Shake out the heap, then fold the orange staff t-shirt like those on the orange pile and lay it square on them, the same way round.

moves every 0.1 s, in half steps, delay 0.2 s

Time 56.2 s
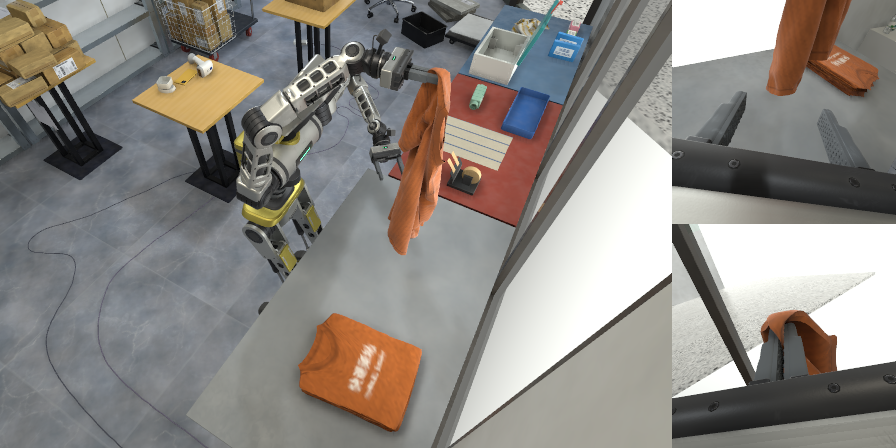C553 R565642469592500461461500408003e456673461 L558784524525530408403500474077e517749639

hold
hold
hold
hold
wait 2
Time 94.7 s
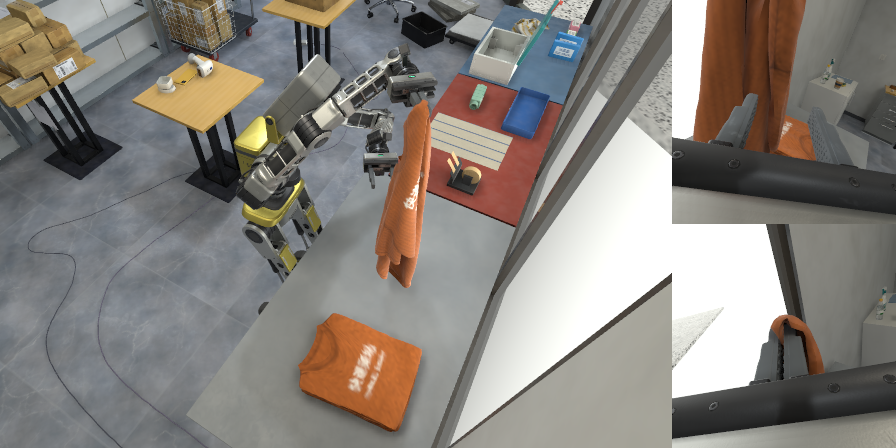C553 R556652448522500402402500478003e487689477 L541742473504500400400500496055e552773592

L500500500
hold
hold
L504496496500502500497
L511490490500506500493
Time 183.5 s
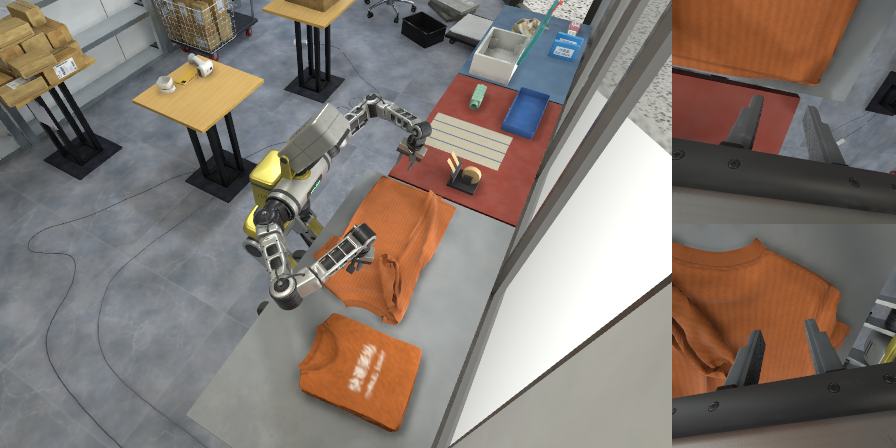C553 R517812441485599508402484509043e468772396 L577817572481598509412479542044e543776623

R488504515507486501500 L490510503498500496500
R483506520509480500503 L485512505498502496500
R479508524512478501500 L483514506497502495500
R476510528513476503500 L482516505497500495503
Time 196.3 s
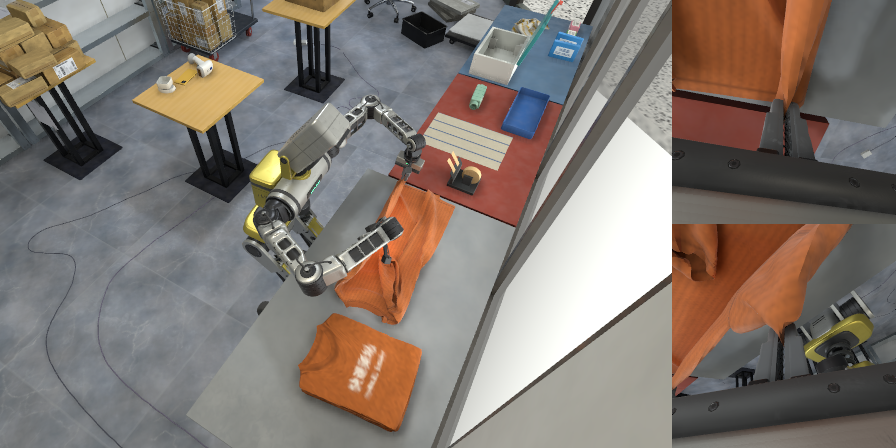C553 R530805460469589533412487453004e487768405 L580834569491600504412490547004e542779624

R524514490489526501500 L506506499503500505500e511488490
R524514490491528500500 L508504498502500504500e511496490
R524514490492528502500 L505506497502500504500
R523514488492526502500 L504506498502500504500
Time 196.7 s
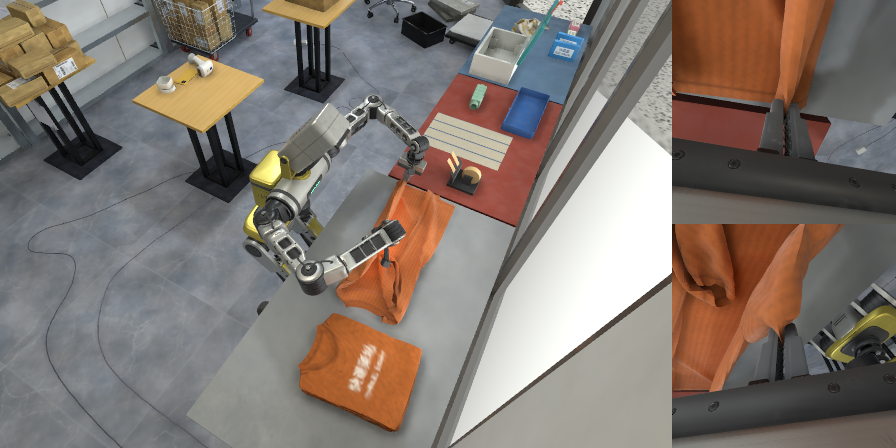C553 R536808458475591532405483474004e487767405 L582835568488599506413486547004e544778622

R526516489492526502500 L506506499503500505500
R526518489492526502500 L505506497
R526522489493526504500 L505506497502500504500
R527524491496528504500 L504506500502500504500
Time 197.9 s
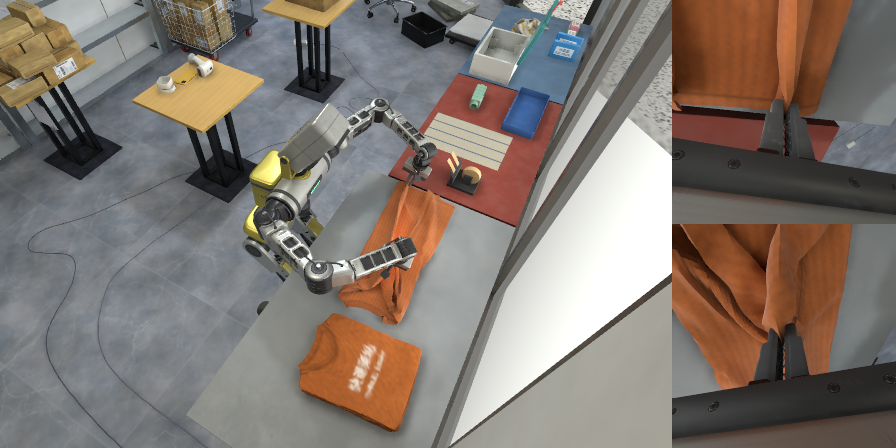C553 R553826452486594532410475535004e493772409 L585840567479597510414477546004e550777616

R517540494499524503500 L504508498502500504500
R515540495499522503500 L504508498502500504500
R512534496499518503500 L502506499502500504500
R507526496499514503500 L502504499
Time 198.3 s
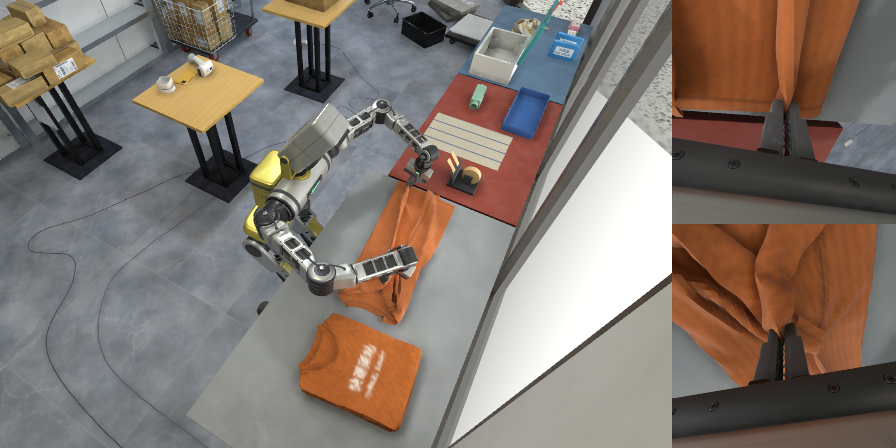C553 R557835450490594533419473552004e494776409 L586841566477597511415474546004e552778614

R504518498498510501500 L502502499501500502500
R502510499
hold
hold
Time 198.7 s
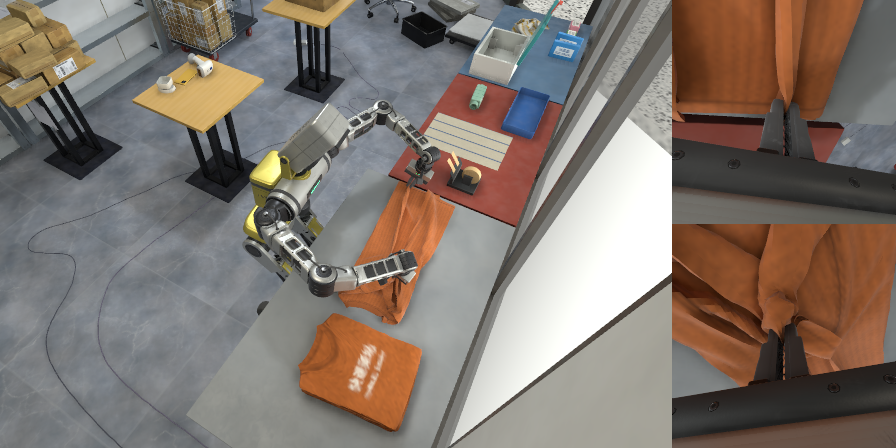C553 R558839450492594533423473558004e494778409 L586842566475596512416472546004e553778613

hold
R496492502
R492484502e494484496
R487476505
R483472506
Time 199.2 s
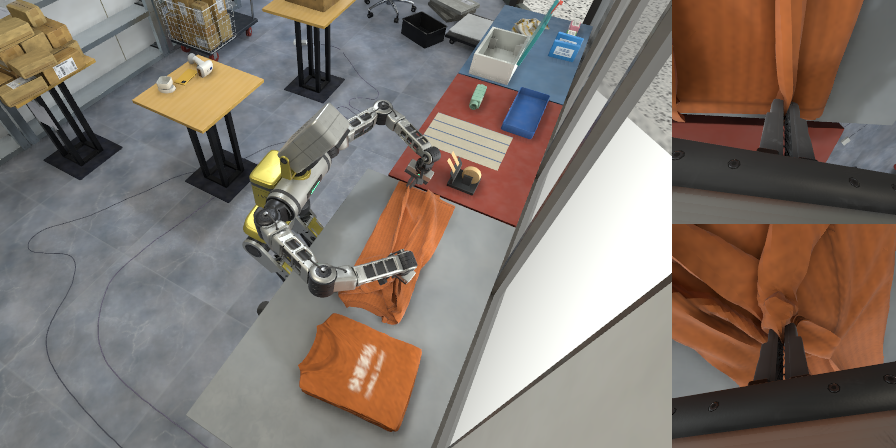C553 R557837450492594533423473557004e494776409 L586842566475596512416472546004e553778613

R479470506
R475470508
R471472510
R471478513
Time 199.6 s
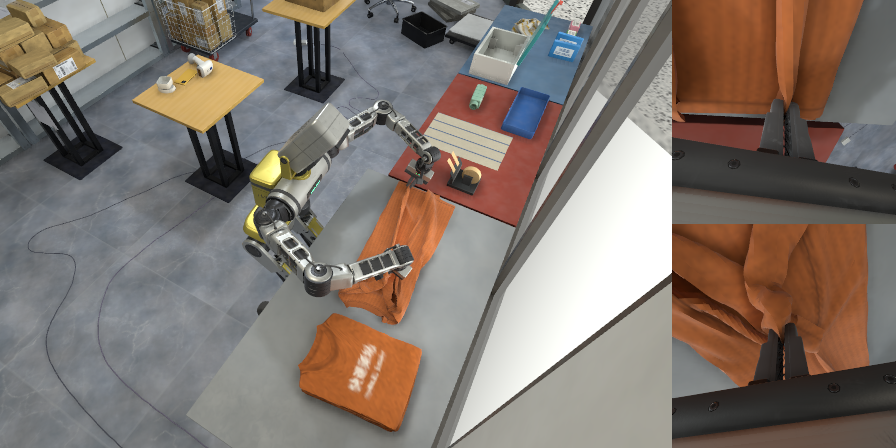C553 R552831452492594533423473558004e490772407 L586842566475596512416472546004e553778613

R469484514
R465490515
R462494517
R463496519
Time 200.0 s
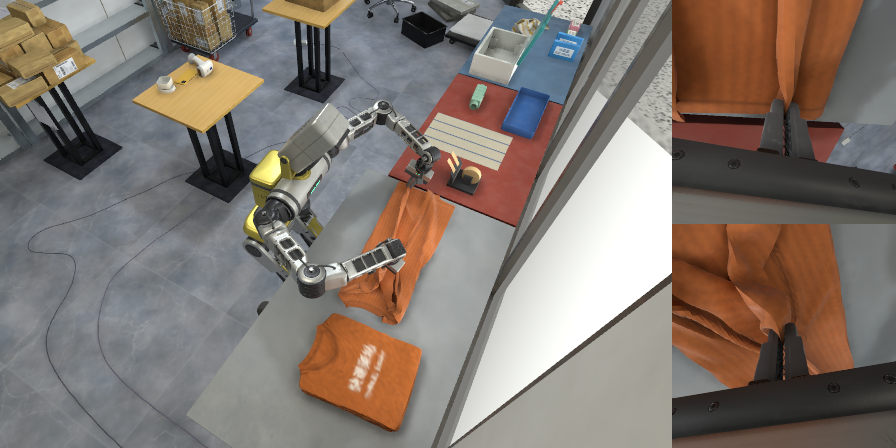C553 R545827455492594533423473558004e486770404 L586842566475596512416472546004e553778613

R477500512
R495508503
R515520495
R527532491
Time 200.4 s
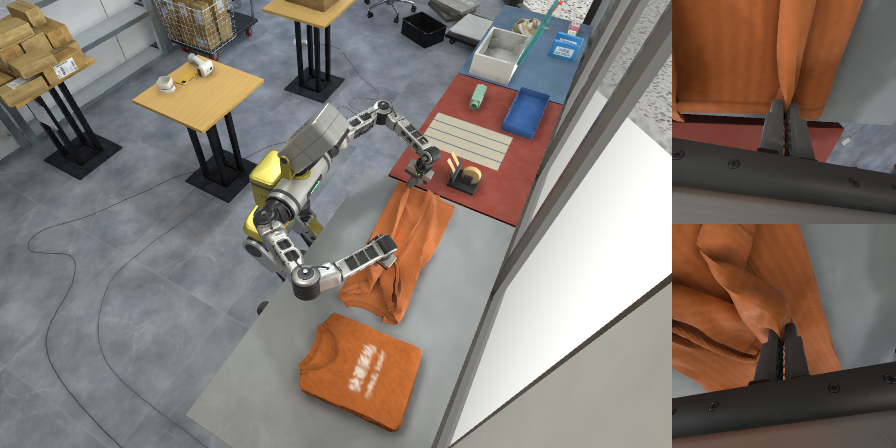C553 R540827457492594533423473558004e483770402 L586842566475596512416472546004e553778613

R529534490
R524532490
R519528493
R515526495
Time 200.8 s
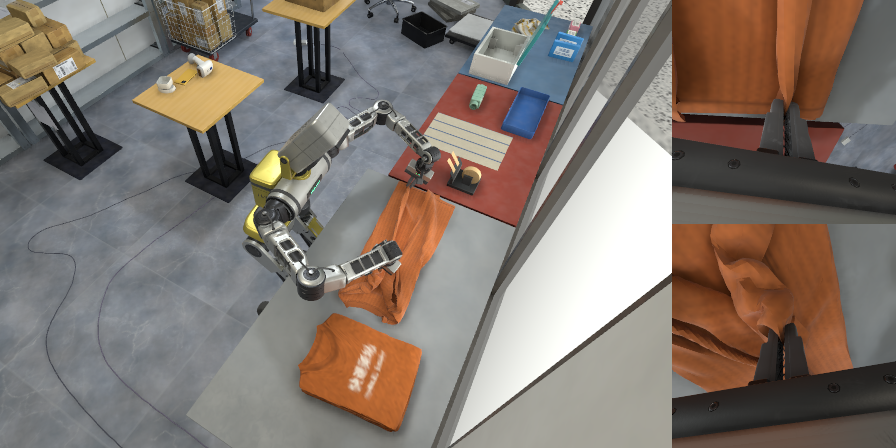C553 R546834455491594533423473557004e487774404 L586842566475596512416472546004e553778613

R512520496
R508514498
hold
R502502499
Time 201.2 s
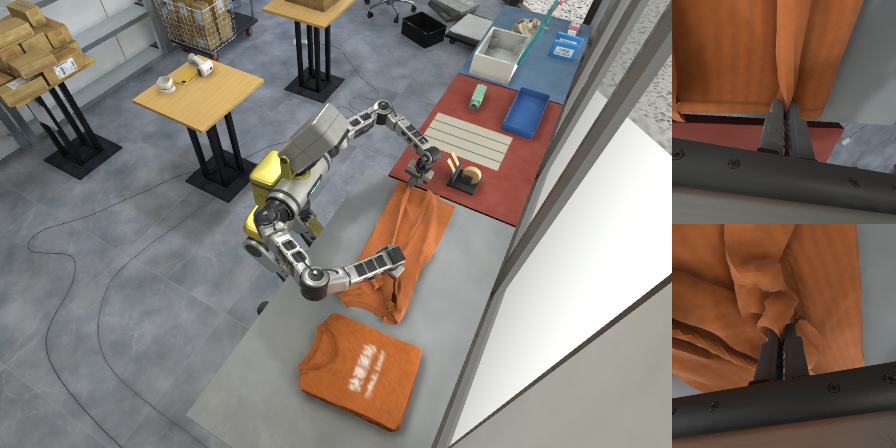C553 R548839454492594533423473557004e489776405 L586842566475596512416472546004e553778613

hold
hold
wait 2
R498490501497502499500
R496482500496504497500
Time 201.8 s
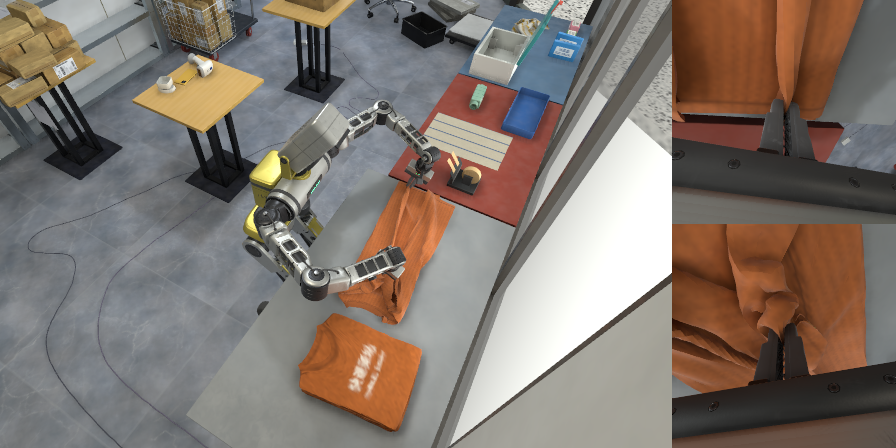C553 R549839454492594533423473557004e489776405 L586842566475596512416472546004e553778613

R493472499496504497500
R491464500494506496500
R486460503491506496500
R484458504490508494500
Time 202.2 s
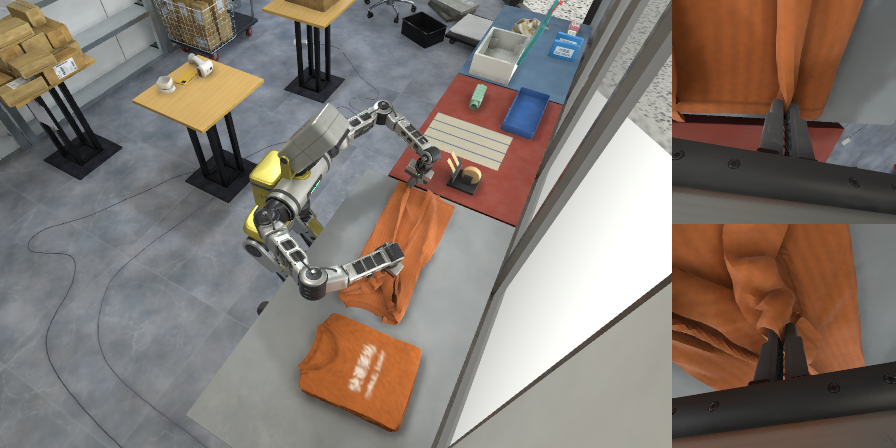C553 R547833454495595530424477561004e487772404 L586842566475596512416472546004e553778613

R482458505490508494500
R479458504491506496500
R478460505494504496500
R477460507496504497500
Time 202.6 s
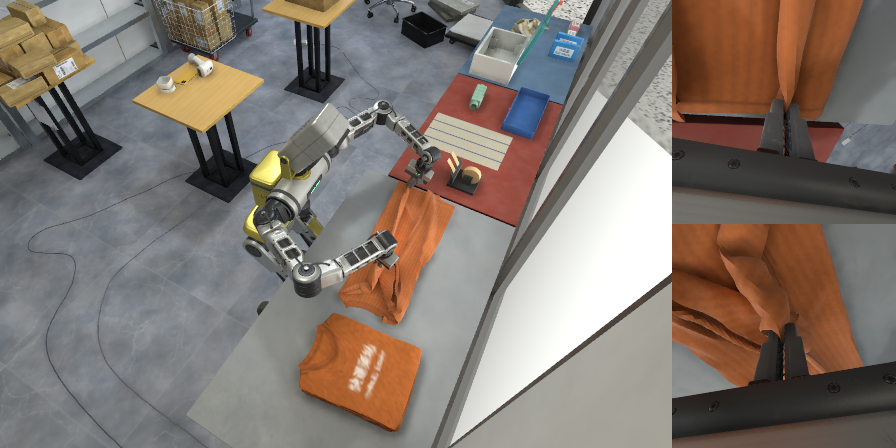C553 R543824455501597523427485566004e482766403 L586842566475596512416472546004e553778613

R473458509497502499500e480464501
R471456510e476450506
R468458512e473446509
R466462513e470444511
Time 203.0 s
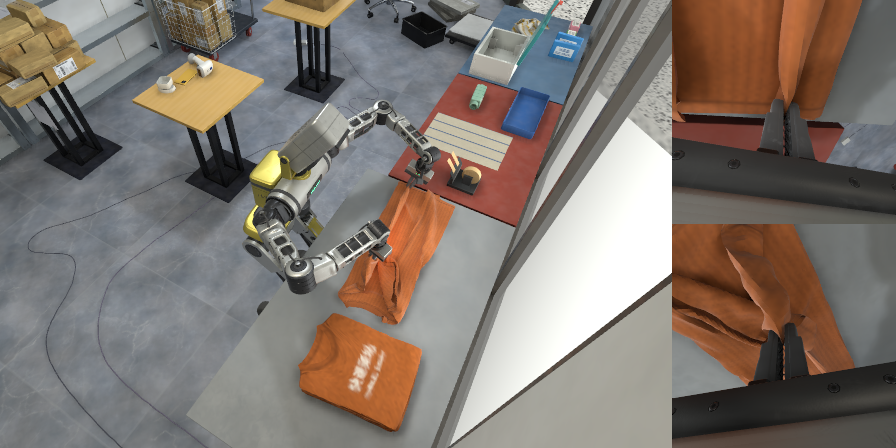C553 R537814457502598520427488568004e478758403 L586842566475596512416472546004e553778613

R464466514e470450511
R463472515e468454512
R463482515e469456514
R462490517e470460515
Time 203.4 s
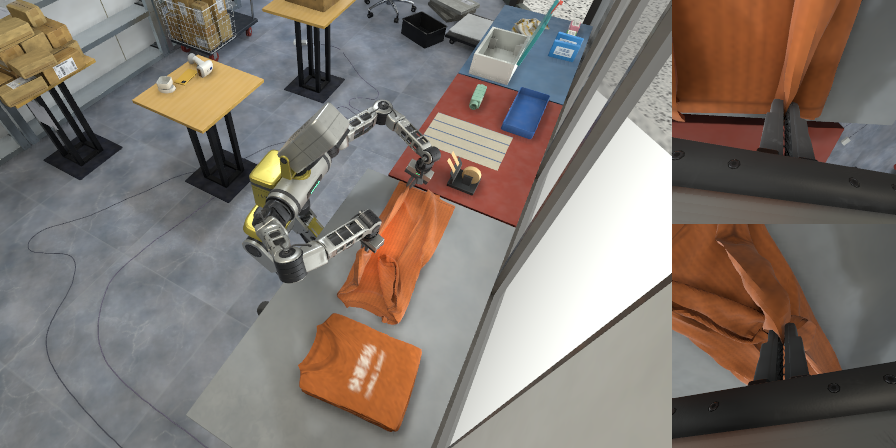C553 R529807460502598520427488568004e471747406 L586842566475596512416472546004e553777613

R460496518e468460516
R458498519e469462518
R463498519e471466517
R468500516e477472516
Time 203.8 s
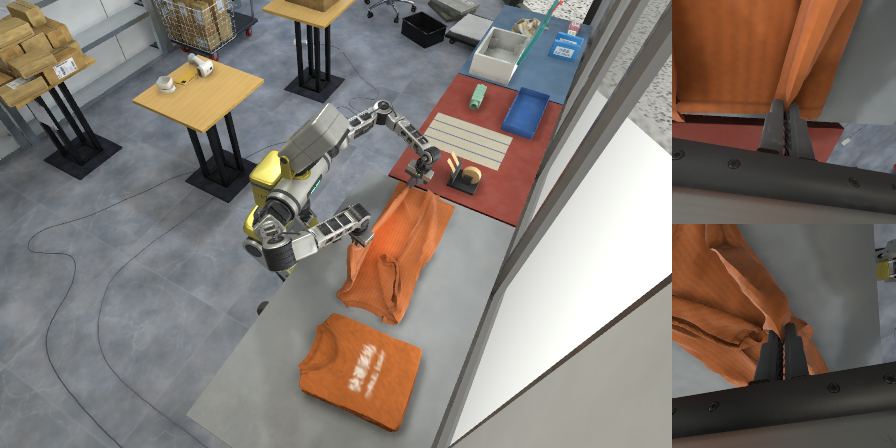C553 R520806465502598521427488568004e464738409 L586842566475596512416472546004e553777613

R474500511e481480512
R481500507e484486508
R490500503
R498498501
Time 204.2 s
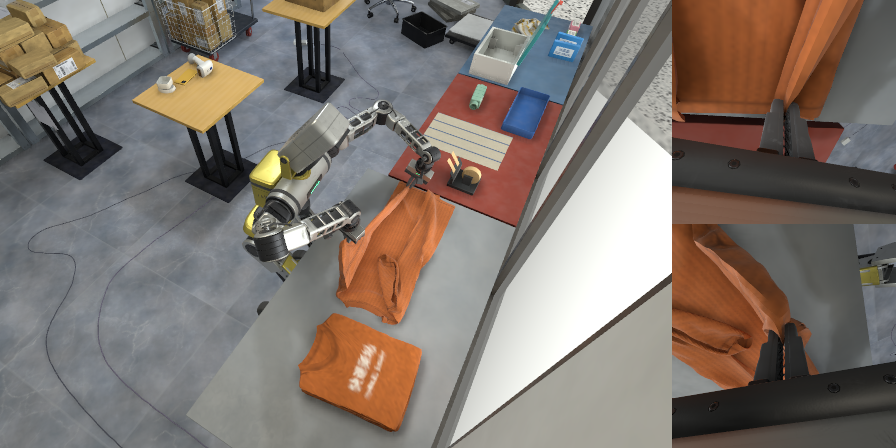C553 R514806467502598521427487568004e459733412 L586842566475596512416472546004e553778613

hold
R500500500
hold
hold
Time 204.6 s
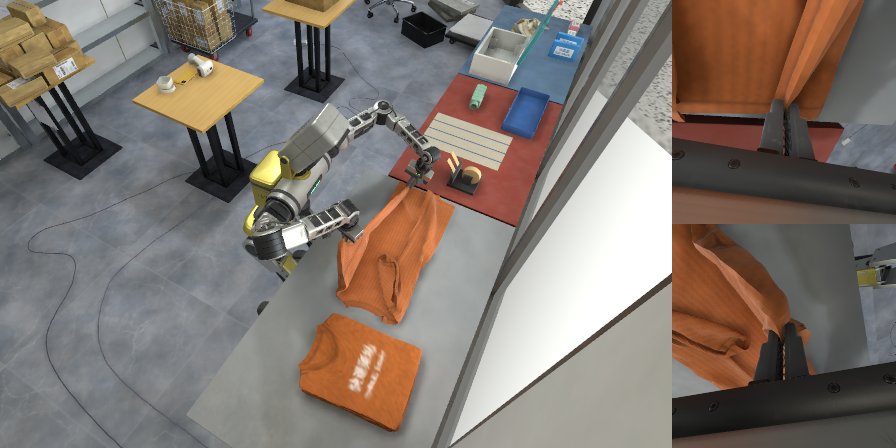C553 R514805468502598521427487567004e459733412 L586842566475596512416472546004e553778613

hold
hold
R498508501
R496518502e504496504
R496528502e506492508
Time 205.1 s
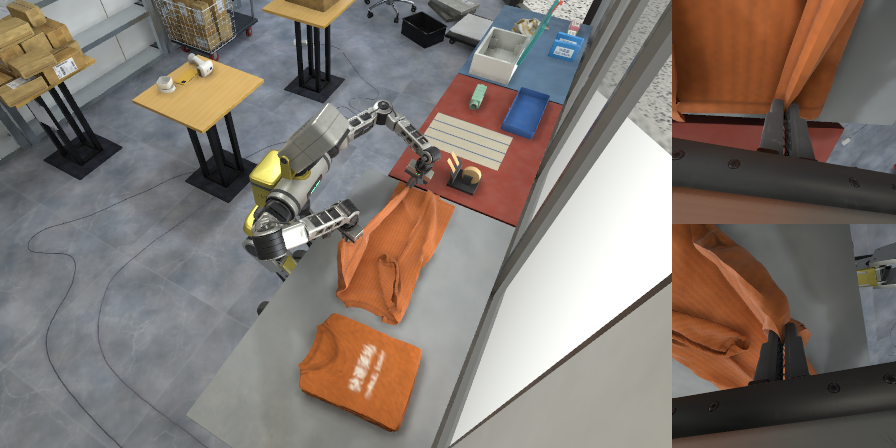C553 R514806468502598521427487568004e459733412 L586842566475596512416472546004e553778613

R499530503e511494508
R505524502e513498507
R513516498e515502503
R526508489e519504502
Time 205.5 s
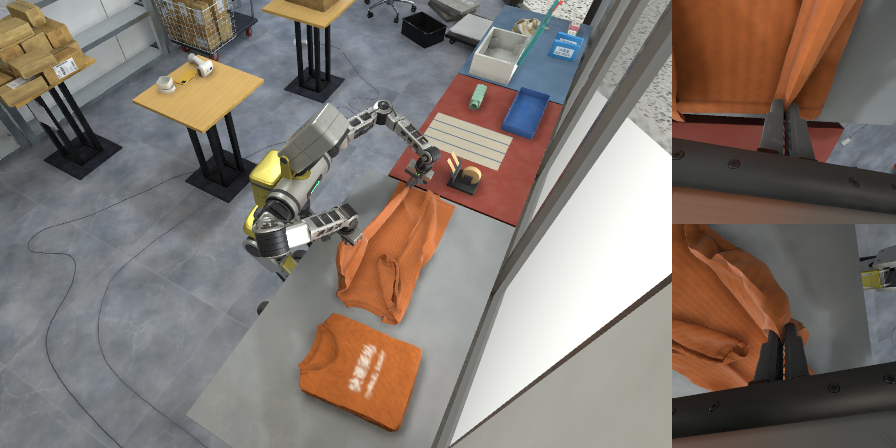C553 R514812468502598521427487567004e462732414 L586842566475596512416472546004e553778613

R540504482
R545504482
R545506482500500500500
R541508484504498503500
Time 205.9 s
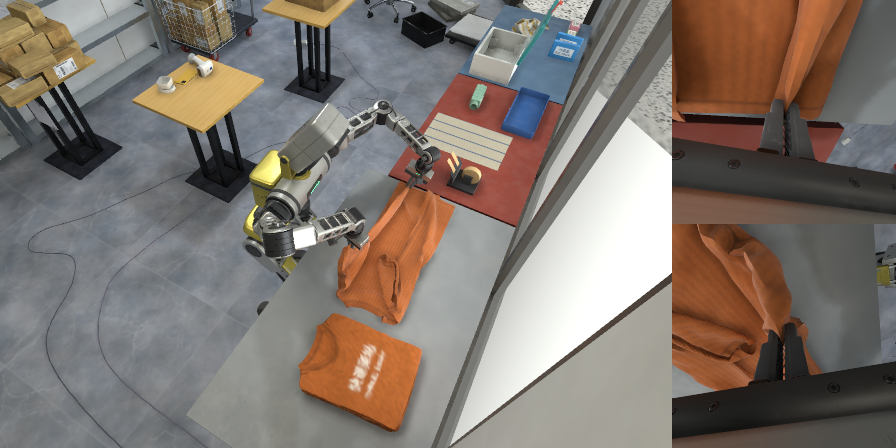C553 R522814465502598521427487567004e467734414 L586842566475596512416472546004e553777613

R537510485506496504500
R534514487509494504500
R534518487509494504500
R534520487507494505500
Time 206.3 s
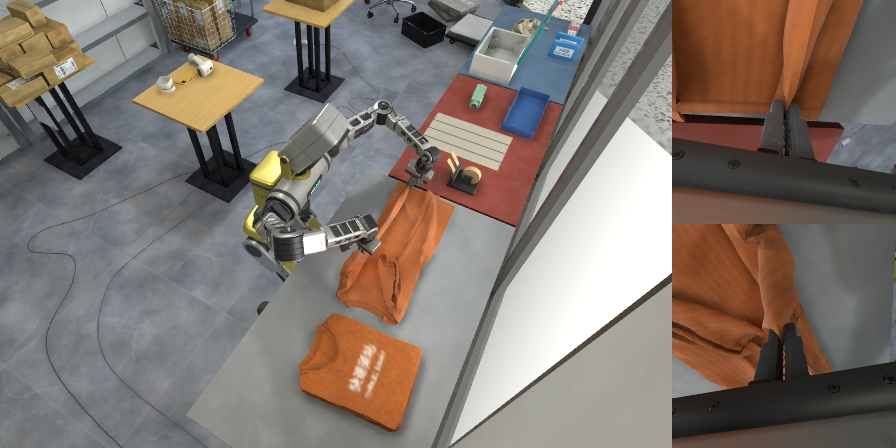C553 R530816462498597525426482564004e473738412 L586842566475596512416472546004e553777613

R532520488507494505500
R530522489509494504500
R527524491508496503500
R524526490504498503500
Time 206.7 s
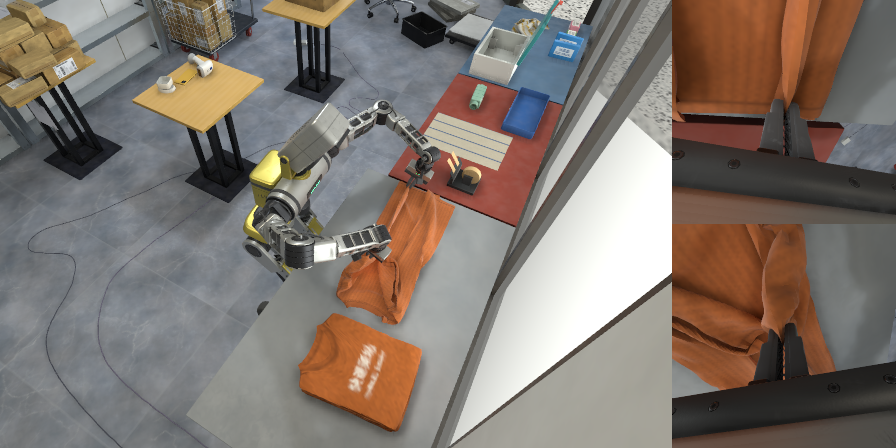C553 R537821459493595531423474559004e480745411 L586842566475596512416472546004e553777613

R524528490
R524530490
R522532491
R521536494
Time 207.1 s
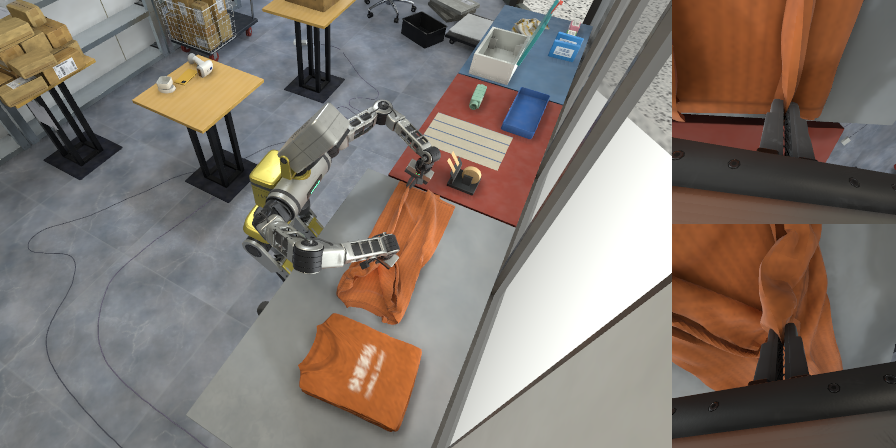C553 R543827457491594533423472558004e486750412 L586842566475596512416472546004e553777613

R520536495
R517532494
R513528495
R508524498
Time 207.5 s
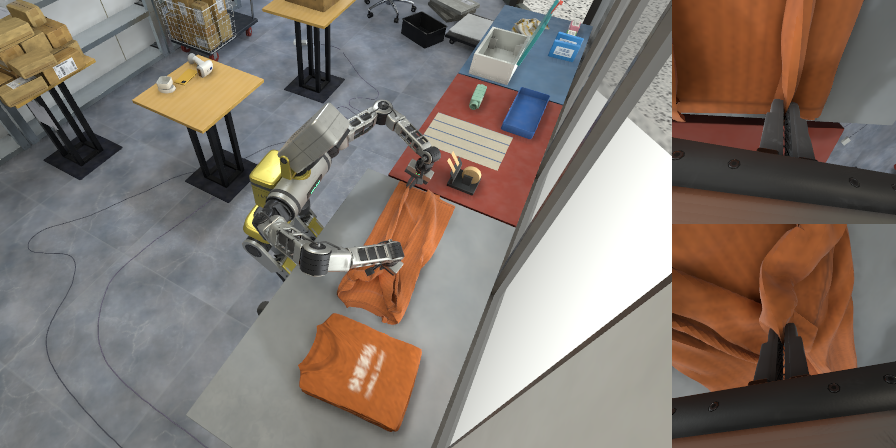C553 R547835455491594533423472558004e490755413 L586842566475596512416472546004e553777613

R505516497
R502508499
hold
hold
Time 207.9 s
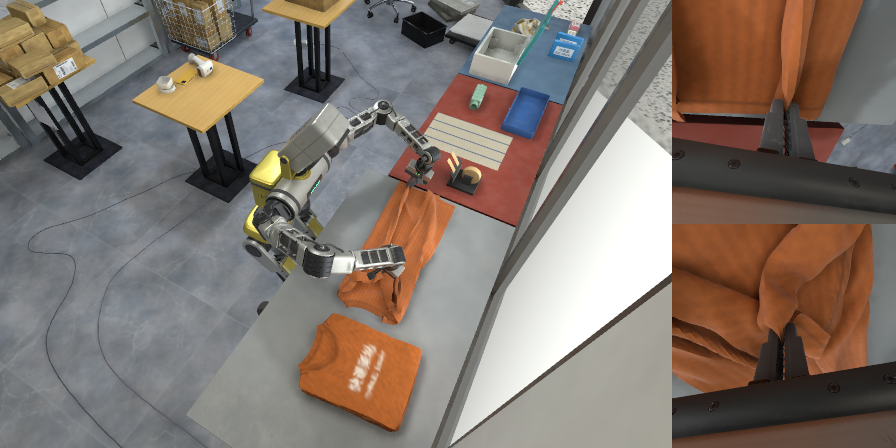C553 R549838455491594533423473558004e492757413 L586842566475596512416472546004e553777613

R509502500 L502502499503500505500
R516502501 L504502498505500511500
R519502502 L505502497506500512500
R517502503502500499510 L505500497504500512510
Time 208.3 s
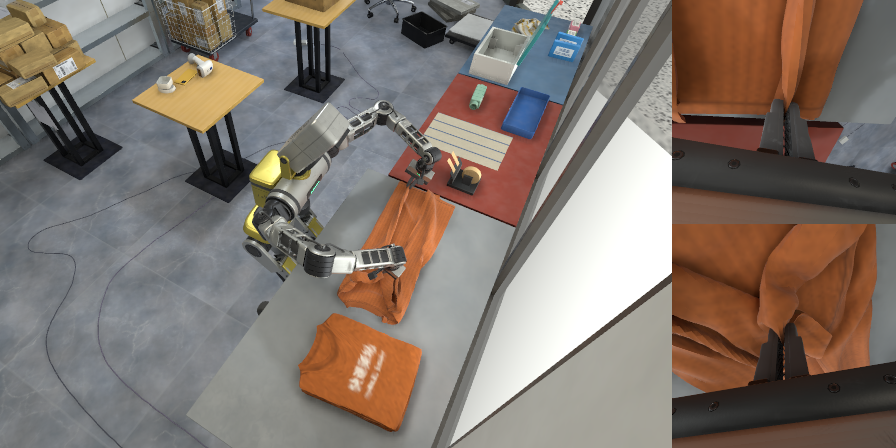C553 R550839455491594533423473558004e493757414 L587842566471595514417468545004e554777611

R512502501502500499509 L502500499502500508509
hold
L500500500
R500500500500500500511 L502500499502500499509
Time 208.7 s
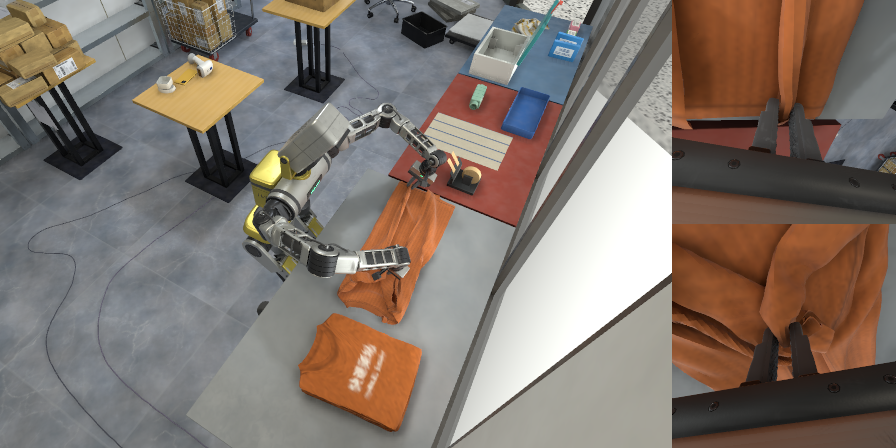C553 R553839455491594534423472558013e495759415 L587842566466593516419462545013e556778608

R502496499 L504498500
R504490498500500500505 L506494499
R504480496 L509486495
R504472491 L512478494
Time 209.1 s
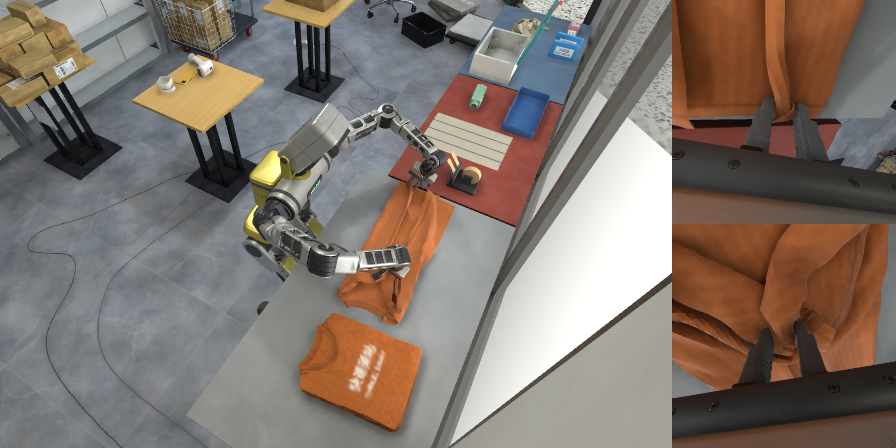C553 R553838455492594534423472558026e495758415 L588842566466593517419462544022e557777607

R504460487 L520466490
R503454487 L523460488500500500503
R503468492 L516474492
R501490497
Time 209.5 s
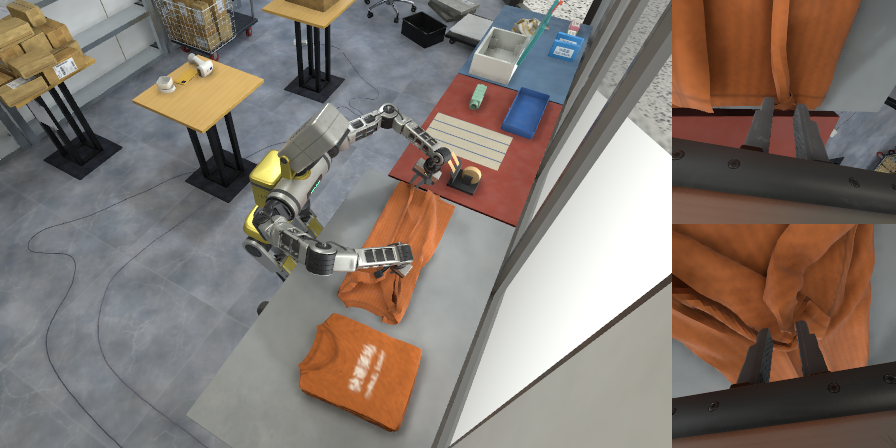C553 R554830453492594534423473558026e493755415 L592835564466593516419462544025e559775604

hold
L500500500
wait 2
R496490509500500500503 L507496496
R489480519500500500504 L516488492500500500503
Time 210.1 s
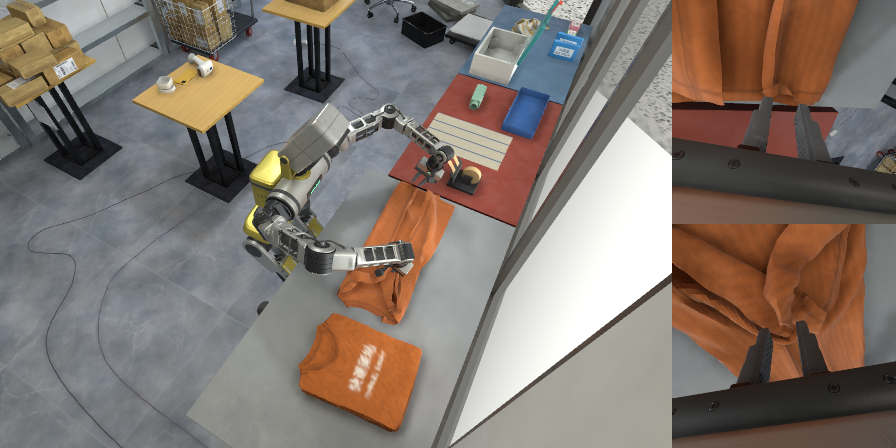C553 R554828452492594534423472558026e493755415 L593834563466593517419462544025e559775603

R485468528 L523482488
R480460535 L528478484
R477458543 L532474479
R477462548499498498504 L534472478500500500505
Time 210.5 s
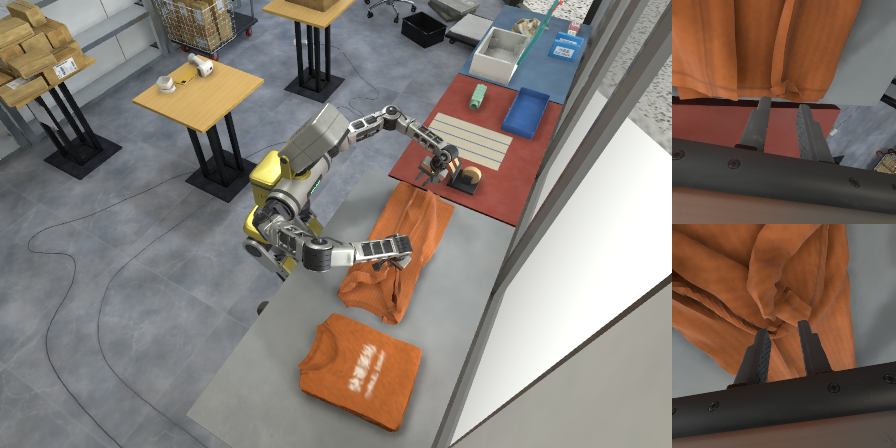C553 R551822458492594533423473558030e491750415 L598830561466593516419462544028e561774598

R478472549496492493500 L534476478
R480480548495486485500 L532480479499502498500
R482484548496484479500 L532484479496502493500
R482484549495482478503 L532486479494504488505
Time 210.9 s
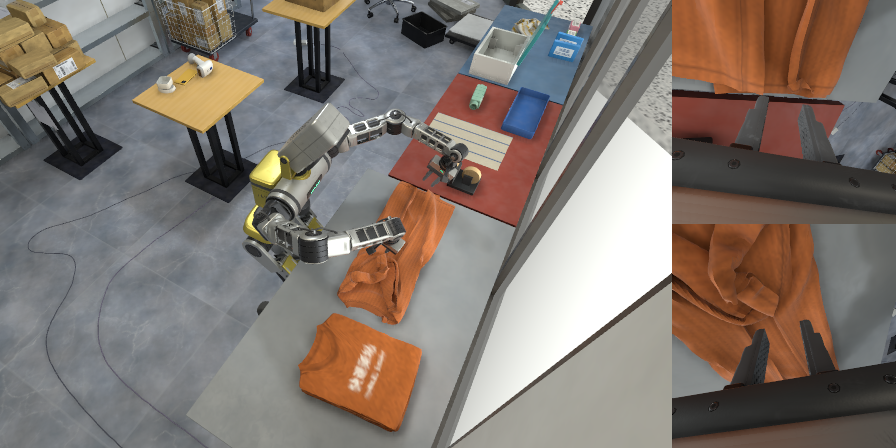C553 R546815469496595530418479554034e488743418 L605824556466593516419463545033e565772589

R482486549494482479500 L532488479492506484500
R485488550494482479500 L531488477491506482503
R485488550495482478500 L529490478491504482500
R485488550495482478504 L528490477492504484503
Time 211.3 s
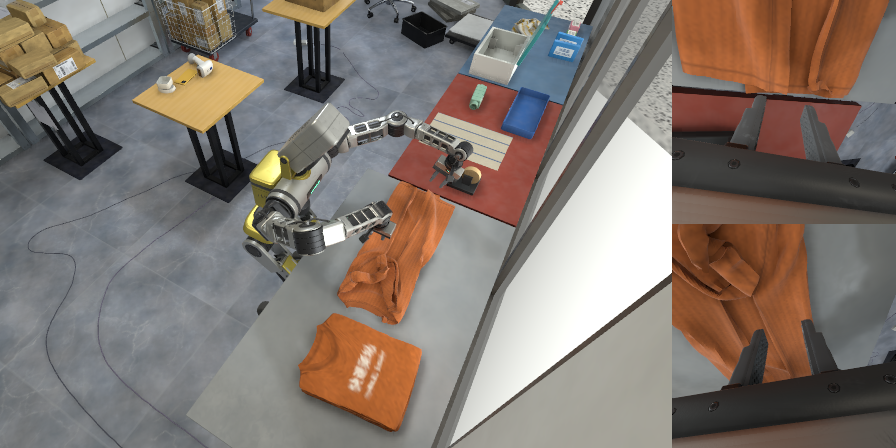C553 R542812480508596526410496542037e485737421 L612821551477597512417475550041e566770586

R485490550494482479500 L527490477492506484500
R488492551494482479500e492466538 L526490476491506482500
R488492551495482478500 L524492477491506482500e496490504
R490494550496482479500 L522494478491504482504
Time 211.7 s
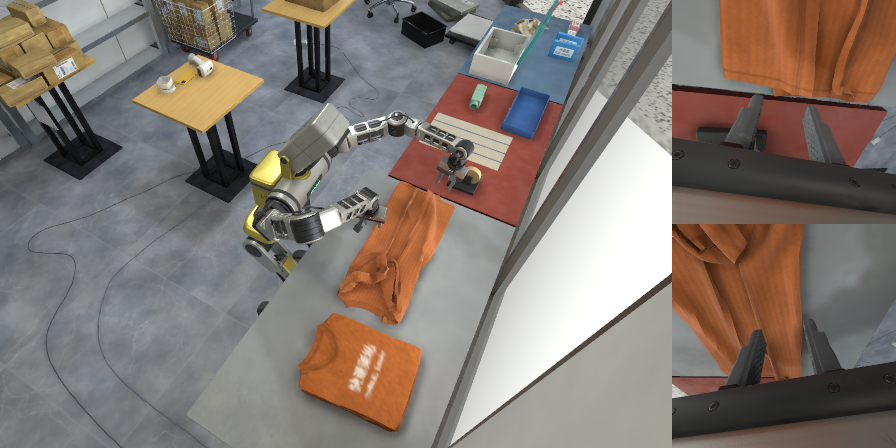C553 R539810491521595524405514529041e483730428 L618819546490599506417489554044e565769585

R491496545495484482500 L519496479492504484500
R492498538496488484503 L515498486494504488500
R493498530498490487500 L510498488494504492500
R495498521498492492500 L506498490495502494500
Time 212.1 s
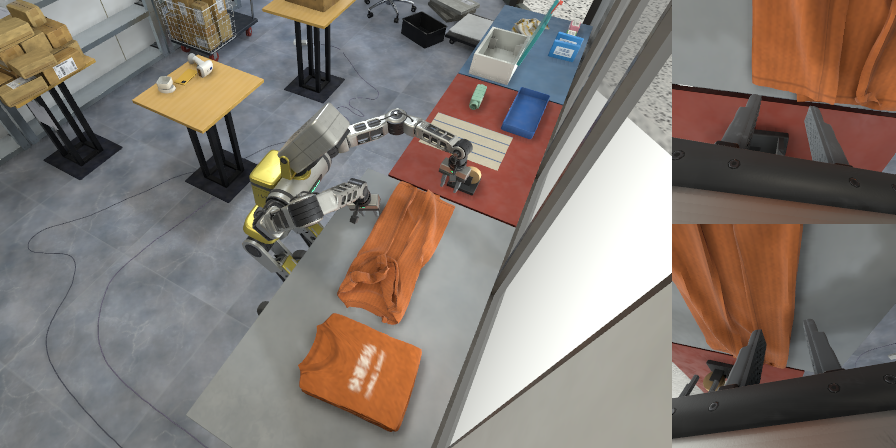C553 R537809501532592524406528517044e482724437 L622818541502600500418501557048e565768586

R498500510 L504500496498500496500
hold
hold
hold
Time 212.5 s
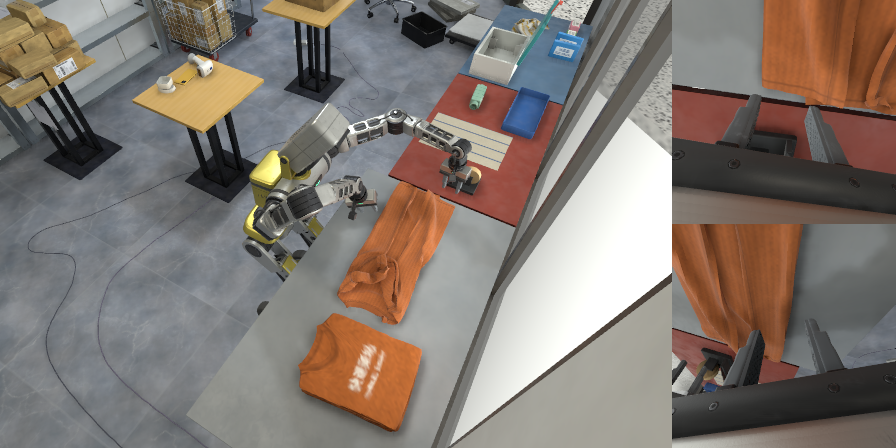C553 R537809504534591524406532514044e482723440 L623818540505600498419505558048e565768587

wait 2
R504502487497504504500
R508504471495506507500
R513508455492508511500
R518512442491512513500
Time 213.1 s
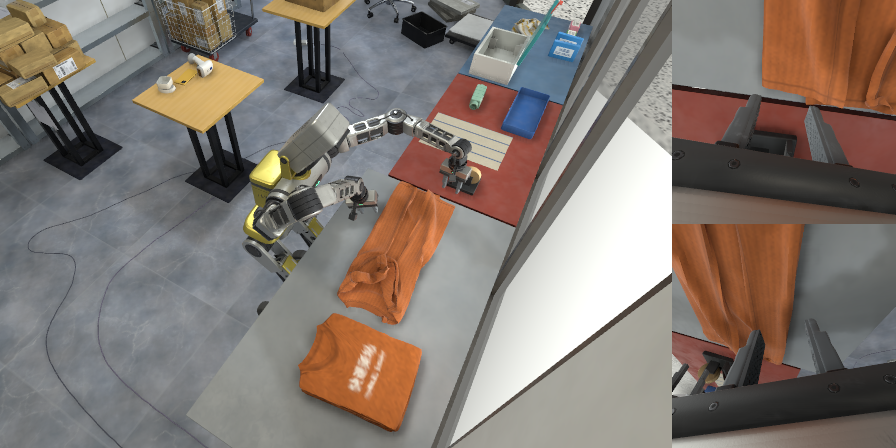C553 R537809501532592522406530515044e482724438 L623818540505600498419505558048e565768587

R519518432488514517500
R522522428488516520500
R522526428488516520500
R522528428486516521500
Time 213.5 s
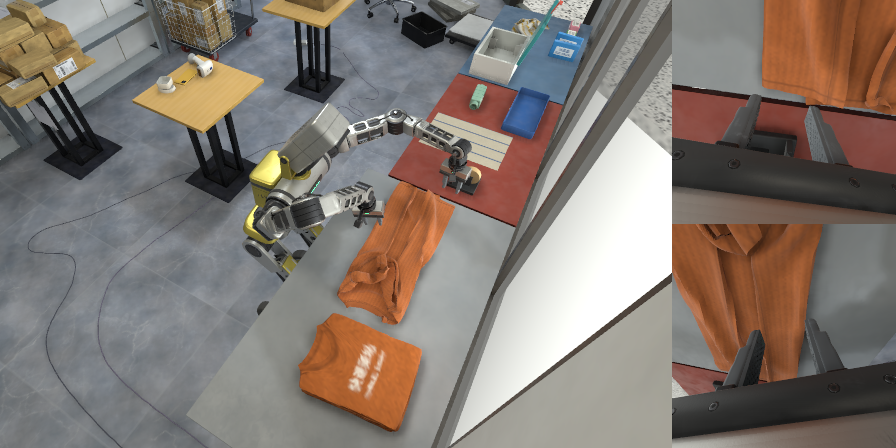C553 R542813487522597511405519523044e485728433 L623818540505600498419505558048e565768587

R522530428486516521500
R523532430487516518503
R524534432492514515500
R525534438498512510500
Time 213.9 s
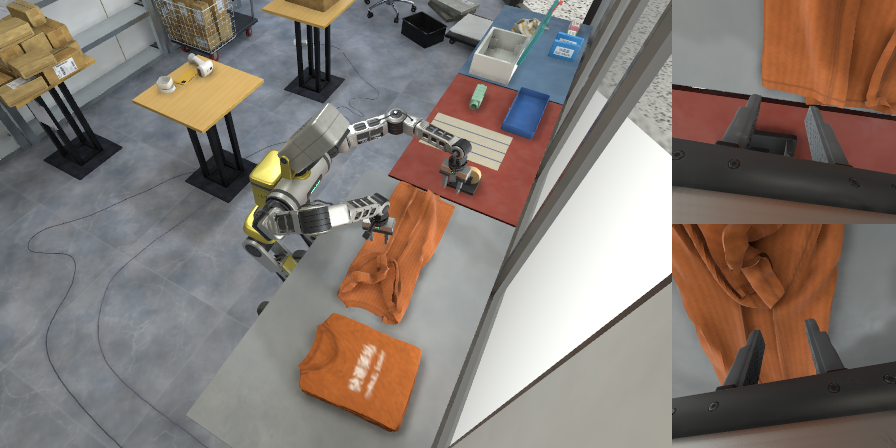C553 R547820471507600500406507534047e491733432 L623818540505600498419505558048e565768587

R524534445501510506500
R519534454502508504500
R515526468501506502500
R511518477501506502500
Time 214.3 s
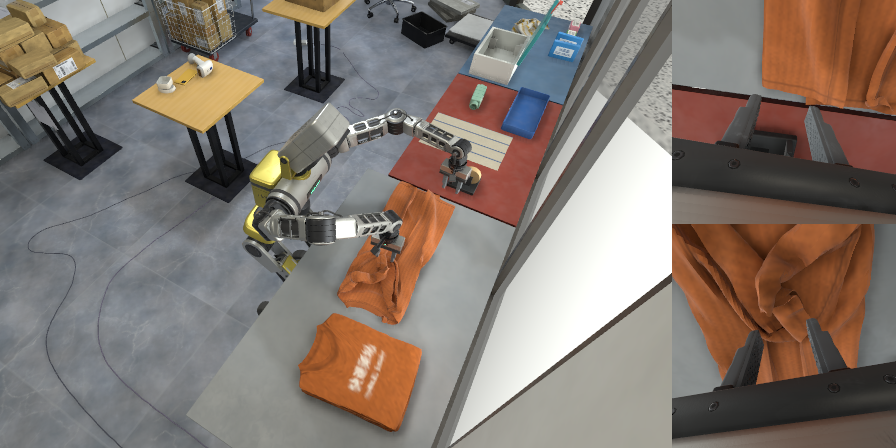C553 R551827458501600500409501541047e494740427 L623818540505600498419505558048e565768587

R505510488
hold
hold
hold
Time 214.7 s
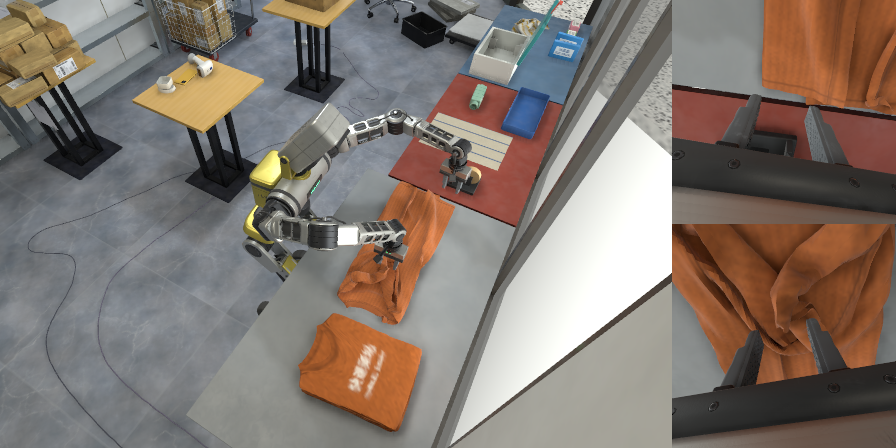C553 R553830455500600500410500543047e495743426 L623818540505600498419505558048e565768587

hold
R500506500
R500514500500500500497
R502522499
R503528496
R501528497
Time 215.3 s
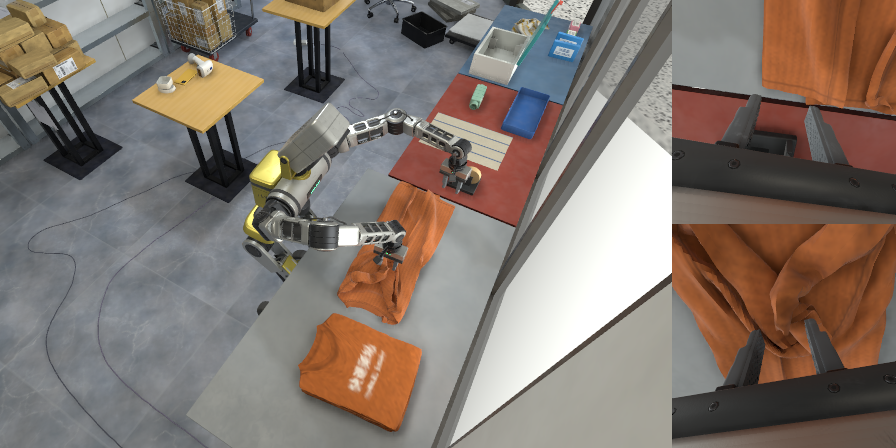C553 R553833455500600500410500543044e496744426 L623818540505600498419505558048e565768587

R502526499
R502520499
R501514497
R499508498
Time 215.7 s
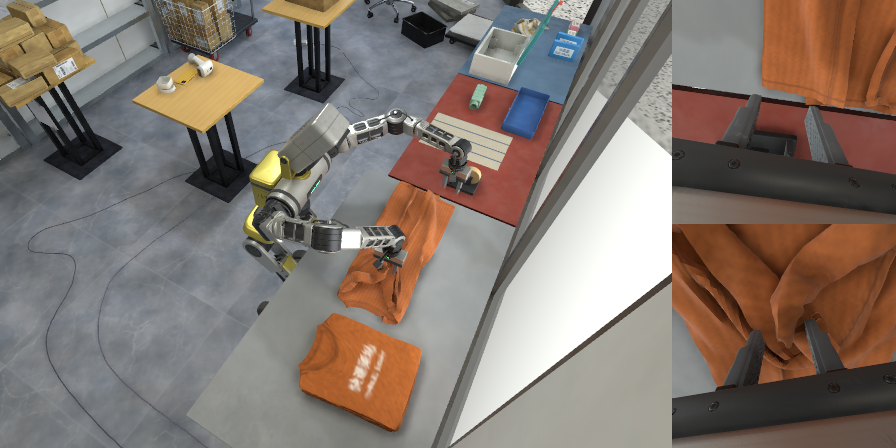C553 R553838455500600500410500543044e498746426 L623818540505600498419505558048e565768587

hold
hold
hold
R500500500500500500489
hold
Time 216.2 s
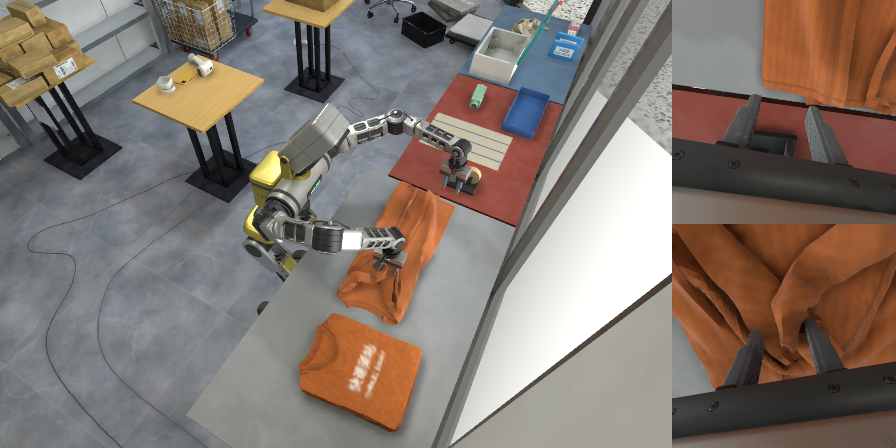C553 R553840455500600500410500543044e498747426 L623818540505600498419505558048e565768587

hold
hold
R500500500500500500489
hold
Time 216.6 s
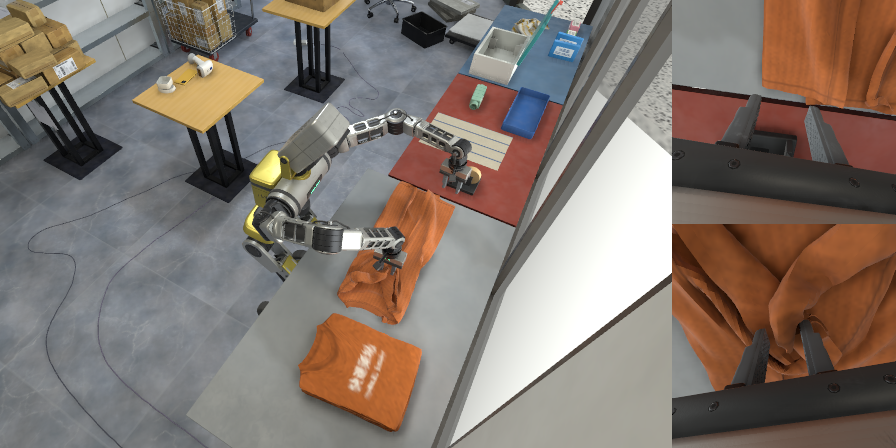C553 R553840455500600500410500543033e498747426 L623818540505600498419505558048e565768587

R500500500500500500490
hold
R500500500500500500497
hold
